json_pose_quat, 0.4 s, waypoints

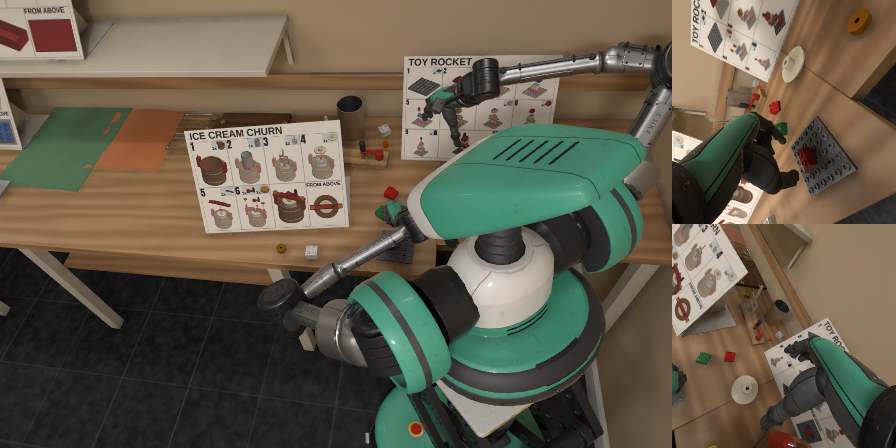R 456 -196 274, 0 0 -100, 100 0 0, 96, tips 15 -12 123, 21 106 124, 4 106 125, -13 107 122, -28 104 102. L 404 -11 54, 30 34 -89, -73 69 2, 29, tips 14 -16 124, 15 -76 125, 7 -44 68, -10 -41 60, -22 -40 54. Base. Camera -219 371 1076, 57 -21 -79, -49 -86 -12
{"right": {"position": [0.456, -0.196, 0.274], "rotation": [0.000, 0.707, 0.707, 0.000], "gripper": 0.096, "thumb": [0.015, -0.012, 0.123], "index": [0.021, 0.106, 0.124], "middle": [0.004, 0.106, 0.125], "ring": [-0.013, 0.107, 0.122], "little": [-0.028, 0.104, 0.102]}, "left": {"position": [0.404, -0.011, 0.054], "rotation": [0.211, -0.383, 0.894, 0.100], "gripper": 0.029, "thumb": [0.014, -0.016, 0.124], "index": [0.015, -0.076, 0.125], "middle": [0.007, -0.044, 0.068], "ring": [-0.010, -0.041, 0.060], "little": [-0.022, -0.040, 0.054]}, "base": [0.000, 0.000, 0.000]}

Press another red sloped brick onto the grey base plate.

{"right": {"position": [0.457, -0.196, 0.273]}, "left": {"position": [0.474, -0.054, 0.078], "rotation": [0.113, -0.318, 0.940, 0.041], "thumb": [0.014, -0.015, 0.124], "index": [0.015, -0.077, 0.125], "middle": [0.006, -0.044, 0.073], "ring": [-0.010, -0.041, 0.065], "little": [-0.021, -0.038, 0.057]}, "base": [0.000, 0.000, 0.001]}
